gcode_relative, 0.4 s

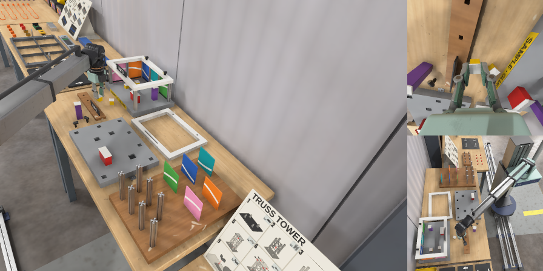R 538 -838 37, 0 0 -100, 14 -99 0, 24. Base. Camera -575 -186 805, 44 -66 -61, -75 -64 15

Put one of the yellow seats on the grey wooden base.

G91 G1 X-30.4 Y12.7 Z26.2 A0.0 B0.0 C-2.1 S15.0
